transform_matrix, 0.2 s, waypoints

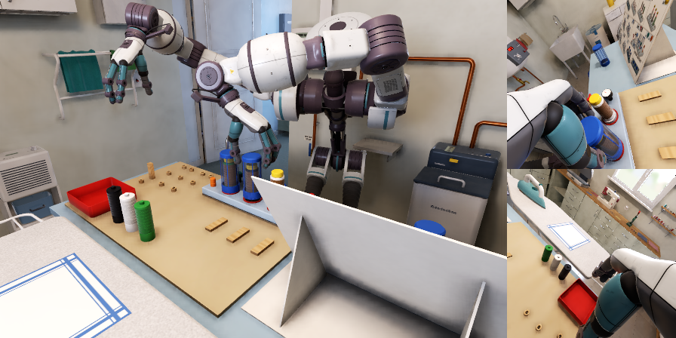R 664 -542 328, 0 0 -100, 100 0 0, 119, tips 21 -13 152, 30 130 154, 6 130 154. L 684 -135 164, 1 0 -100, 3 -100 0, 65, tips 21 -15 153, 30 -100 155, 5 -101 155. Base. Camera 1444 192 479, -85 -36 -38, -38 92 -2
right matrix: 0.000 1.000 0.001 0.664 1.000 0.000 0.000 -0.542 0.000 0.001 -1.000 0.328; gripper: 0.119; thumb: 0.021 -0.013 0.152; index: 0.030 0.130 0.154; middle: 0.006 0.130 0.154
left matrix: 0.999 0.032 0.005 0.684 0.032 -0.999 0.002 -0.135 0.005 -0.002 -1.000 0.164; gripper: 0.065; thumb: 0.021 -0.015 0.153; index: 0.030 -0.100 0.155; middle: 0.005 -0.101 0.155
base: 0.000 0.000 0.000

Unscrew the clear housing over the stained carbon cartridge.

right matrix: 0.000 1.000 0.000 0.664 1.000 0.000 0.000 -0.542 0.000 0.000 -1.000 0.328; middle: 0.006 0.130 0.155
left matrix: 0.999 -0.038 0.005 0.684 -0.038 -0.999 0.001 -0.135 0.005 -0.001 -1.000 0.164; gripper: 0.064; thumb: 0.022 -0.015 0.153
